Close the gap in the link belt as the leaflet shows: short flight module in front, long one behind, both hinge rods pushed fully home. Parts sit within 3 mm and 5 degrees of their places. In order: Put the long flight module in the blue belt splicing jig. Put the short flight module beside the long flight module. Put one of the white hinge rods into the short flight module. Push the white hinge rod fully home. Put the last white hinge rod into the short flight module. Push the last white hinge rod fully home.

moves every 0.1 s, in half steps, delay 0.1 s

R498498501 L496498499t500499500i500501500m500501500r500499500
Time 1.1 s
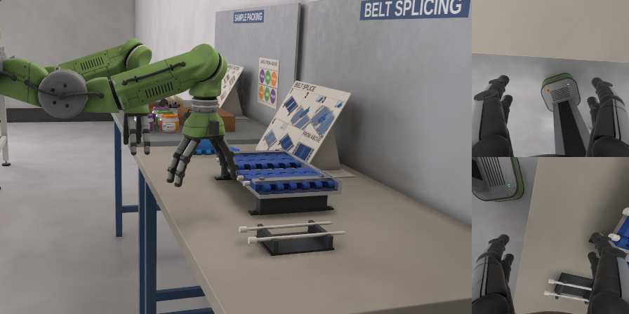C513 R483580548500600500583500556126t518426647i518574647m482574647r482426647e410533530 L431579625501600500533499406126t518574647i518426647m482426647r482574647e356533608

R498492508502502501500 L498490499501500496500t500494500i500506500m500506500r500494500
R499480520506506502500 L498478499502502492500t500488500i500512500m500512500r500488500
R500466537512512503500 L498462499504506486500t500489500i500512500m500512500r500488500
R504452555517516505500 L498448499506506479500t500491500i500511500m500511500r500489500
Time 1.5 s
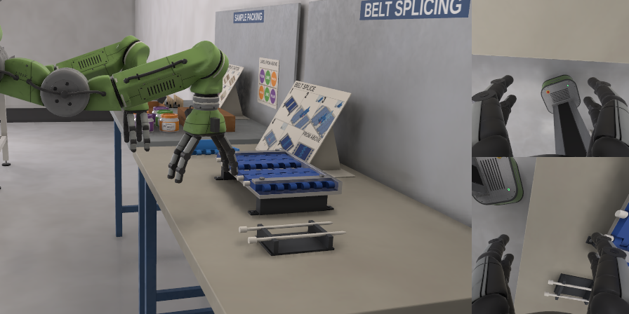C513 R484577551499600503584499554126t518426647i518574647m482574647r482426647e411532531 L431576624505600501532499405114t518565647i518435647m482435647r482565647e355533607

R505442568521520508500 L498436499507508475500t500494500i500511500m500511500r500489500
R505436576525524509500 L499428498508510471500t500495500i500511500m500511500r500489500
R506434578525526509500 L501424498508510469500t500495500i500511500m500511500r500489500
R506432578525524509500 L501422498508510469500t500493500i500511500m500511500r500489500
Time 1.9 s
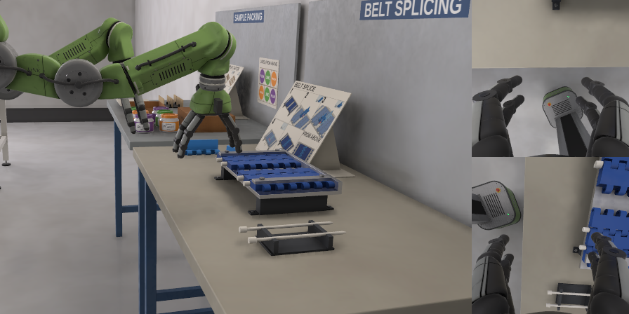C513 R485565567495598519592497539126t518426647i518574647m482574647r482426647e416527534 L432562624525597505525499403092t518556647i518448647m482448647r482552647e349535606

R506432578527524507500 L501426498507508473500t500492500i500511500m500511500r500489500
R506434578527524507500 L499436498507508475500t500491500i500512500m500512500r500488500
R505438576525524509500 L499450498505506481500t500491500i500512500m500512500r500488500
R505442568523520506500 L498464499504504486500t500491500i500512500m500512500r500488500
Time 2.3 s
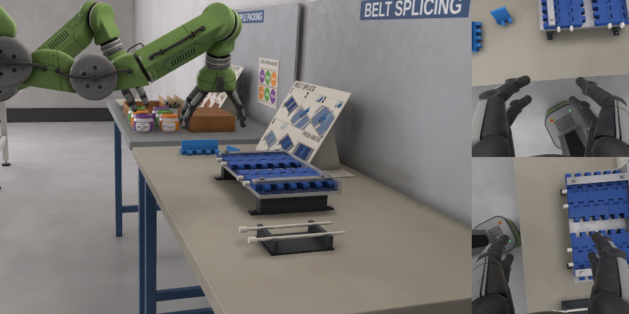C513 R487551585494592538598498521126t518426647i518574647m482574647r482426647e423524538 L433547624545589508519500402069t518547647i518462647m482462647r482538647e344536605

R503454552519516505500 L498480501502502492500t500492500i500512500m500512500r500488500
R500466537514512504500 L498492501t500490500i500513500m500513500r500487500
R498480522508508500500 Lt500488500i500506500m500506500r500494500
Lt500488500i500506500m500506500r500494500
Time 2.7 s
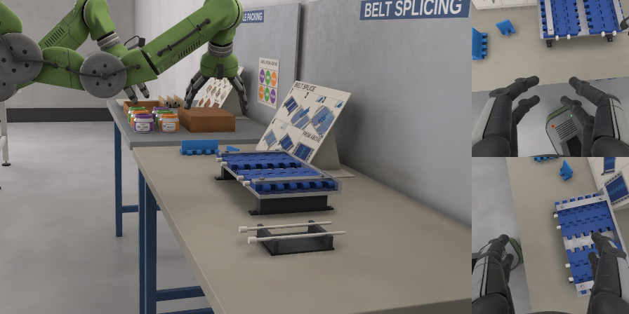C513 R488542595495587549600500510126t518426647i518574647m482574647r482426647e427523541 L433543624549587509518500402043t518535647i518476647m482476647r482524647e343536605

L496498499t500487500
R498498499 Lt500495498i500511497m500511497r500489497
Lt500485494i500524490m500524490r500476490
Lt500496499i500504499m500504499r500496499
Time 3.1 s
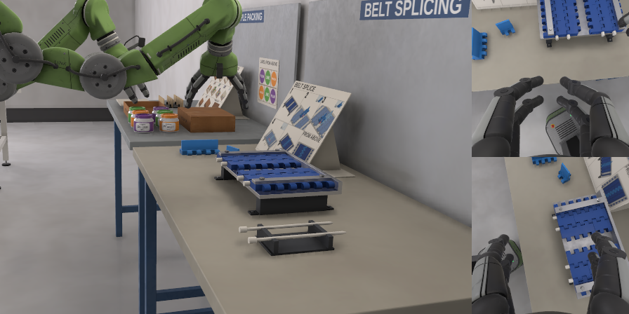C513 R488542596496587550600500509126t518426647i518574647m482574647r482426647e427523541 L433543624549587509518500402022t518522646i518484646m482484646r482516646e343536605

Lt500500502i500492503m500492503r500508503
hold
R492496500 L494498500m500492502r500508502
hold
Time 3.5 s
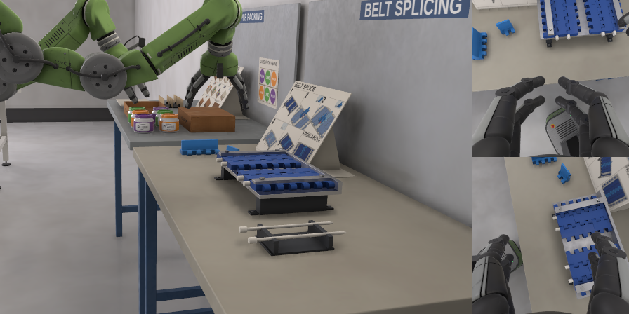C513 R488542596496587550600500509126t518426647i518574647m482574647r482426647e427523541 L433543624549587509518500402022t518520647i518482646m482482646r482518646e343536605

hold
Li500499500
L498498501
hold
B504502501
